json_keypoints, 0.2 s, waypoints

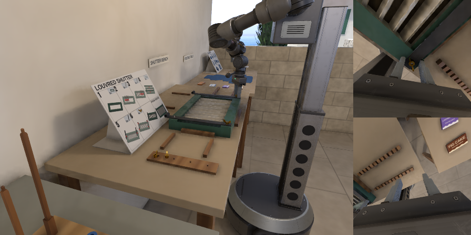R 372 -472 239, 0 0 -100, -29 -96 0, 54. L 287 -43 72, 0 0 -100, 49 -87 0, 37. Base. Camera 188 1357 446, 32 -87 -37, -94 -34 0
{"right": {"points": [371.1, -472.8, 359.5, 382.4, -437.0, 239.6, 360.8, -507.8, 239.3]}, "left": {"points": [287.1, -42.5, 191.8, 301.2, -67.2, 71.9, 273.3, -18.0, 71.8]}, "base": [0.0, 0.0, 0.000]}

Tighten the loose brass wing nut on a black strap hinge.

{"right": {"points": [370.9, -472.8, 359.5, 382.1, -437.0, 239.7, 360.6, -507.8, 239.4]}, "left": {"points": [285.9, -41.9, 191.8, 300.1, -66.6, 71.8, 272.2, -17.4, 71.7]}, "base": [-0.1, 0.0, 0.000]}
